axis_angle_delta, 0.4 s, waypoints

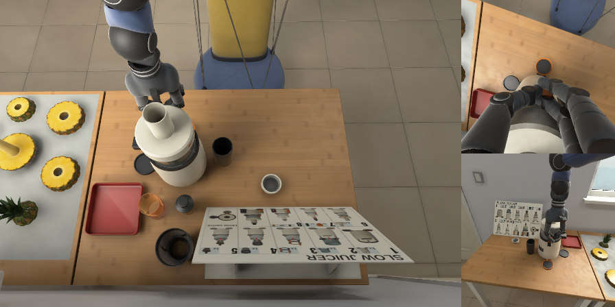R 677 -197 199, -4 -2 -100, -26 97 -1, 0, tips 0 -1 174, 15 8 178, -15 -4 174. Base. Camera 1046 -14 855, -35 -2 -94, -1 100 -2

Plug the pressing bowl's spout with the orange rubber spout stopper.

position: 0.1 0.5 0.2; rotation: -1.00 0.03 0.00 10.4; thumb: 0.0 1.2 -0.6; index: 0.0 -1.1 -0.5; middle: 0.0 -0.4 -0.2
base: 0.0 0.0 0.0
